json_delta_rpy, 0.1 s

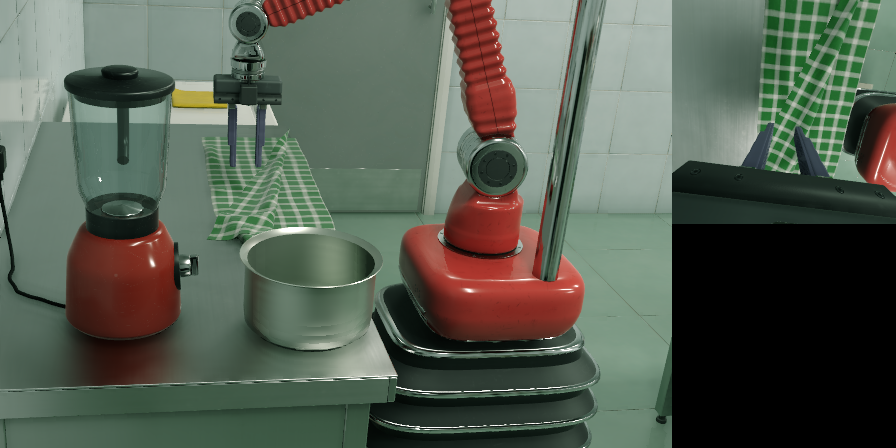R 506 -67 89, -1 1 -100, -100 3 1, 38. Camera 690 1697 693, -19 -90 -38, -98 18 7

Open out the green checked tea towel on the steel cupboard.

{"arm": {"position": {"x": -7.1, "y": -22.7, "z": 0.0}, "rotation": {"roll": 0.0, "pitch": 0.0, "yaw": 0.3}}}
